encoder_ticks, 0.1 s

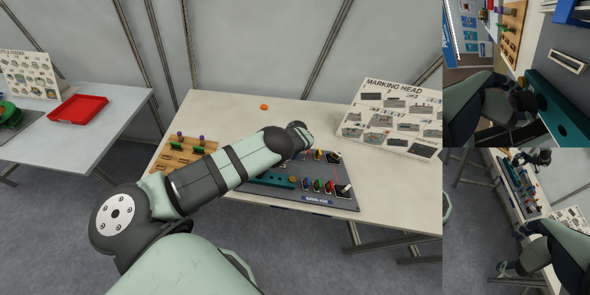R joints 149 36 -66 97 -69 -42 -81, 322 -486 182, 0 0 -100, 58 82 0, 51, tips 12 8 104, 20 71 105, 5 71 105, -8 34 56. L joints 101 -23 -11 50 39 -100 80, 474 146 88, -47 -26 -84, 49 -87 -1, 40, tips 14 -10 105, 20 -61 105, 5 -63 106, -8 -36 46. Torso joints 779. Base. Head 40 52. Camera 113 45 655, 47 40 -78, 64 -76 0
3739,2455,1292,3152,1265,1575,1131,51,12,8,104,20,71,105,5,71,105,-8,34,56,3192,1790,1920,2619,2496,910,2957,40,14,-10,105,20,-61,105,5,-63,106,-8,-36,46,779,0,0,2048,2505,2635

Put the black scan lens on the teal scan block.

3739,2455,1292,3153,1265,1575,1130,51,12,7,105,20,71,105,5,71,105,-8,34,56,3190,1795,1934,2618,2507,915,2962,25,15,-46,94,18,-43,100,4,-44,99,-8,-35,47,779,0,0,2048,2504,2635
